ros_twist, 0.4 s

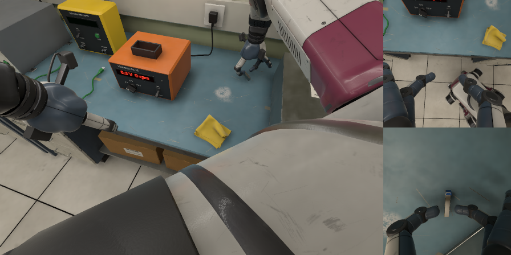R 582 -532 21, 0 -5 -100, 0 -100 5, 25, tips 0 -22 129, 23 102 129, 0 20 130, -23 102 129. L 427 46 192, 30 -32 -90, -72 -69 1, 45, tips 0 32 145, 23 -103 129, 0 -31 147, -23 -100 131. Camera 125 -33 505, 52 -26 -82, -45 -89 0

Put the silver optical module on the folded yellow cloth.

right_twist: {linear: {x: 0.002, y: -0.002, z: -0.020}, angular: {x: 0.00, y: 0.00, z: 0.00}}
right_gripper: {position: 0.025}
right_thumb: {thumb_x: 0.000, thumb_y: 0.000, thumb_z: 0.000}
right_index: {index_x: 0.000, index_y: 0.000, index_z: 0.000}
right_middle: {middle_x: 0.000, middle_y: 0.000, middle_z: 0.000}
right_ring: {ring_x: 0.000, ring_y: 0.000, ring_z: 0.000}
left_twist: {linear: {x: 0.000, y: 0.000, z: 0.000}, angular: {x: 0.00, y: 0.00, z: 0.00}}
left_gripper: {position: 0.045}
left_thumb: {thumb_x: 0.000, thumb_y: 0.000, thumb_z: 0.000}
left_index: {index_x: 0.000, index_y: 0.000, index_z: 0.000}
left_middle: {middle_x: 0.000, middle_y: 0.000, middle_z: 0.000}
left_ring: {ring_x: 0.000, ring_y: 0.000, ring_z: 0.000}
